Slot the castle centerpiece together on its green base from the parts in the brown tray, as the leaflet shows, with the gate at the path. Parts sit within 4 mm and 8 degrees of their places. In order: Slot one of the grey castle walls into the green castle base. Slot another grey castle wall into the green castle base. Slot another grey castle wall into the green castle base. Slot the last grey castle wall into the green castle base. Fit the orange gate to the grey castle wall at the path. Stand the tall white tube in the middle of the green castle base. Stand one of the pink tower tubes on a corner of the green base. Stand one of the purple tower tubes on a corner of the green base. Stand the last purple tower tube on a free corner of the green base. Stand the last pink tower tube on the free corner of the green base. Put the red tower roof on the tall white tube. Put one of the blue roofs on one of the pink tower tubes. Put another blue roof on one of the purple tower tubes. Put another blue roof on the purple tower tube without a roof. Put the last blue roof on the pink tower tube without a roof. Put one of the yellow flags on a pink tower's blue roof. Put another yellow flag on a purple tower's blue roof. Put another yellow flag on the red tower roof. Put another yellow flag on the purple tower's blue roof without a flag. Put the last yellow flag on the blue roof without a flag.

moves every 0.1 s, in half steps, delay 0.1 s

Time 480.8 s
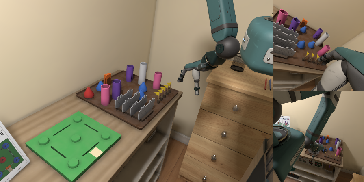C530 R567592429499600500456500590096t515488623i521606624m504606625e565462442

hold
B500500506
B500500520
B500500538
B500500553
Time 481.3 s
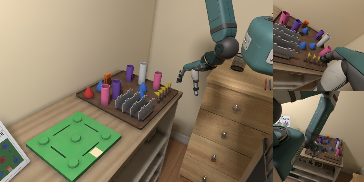C530 R565592427499600500453500588096t515488623i521606624m504606625e563462441

R499500497 B500500562
B500500562
B500500555
B500500540
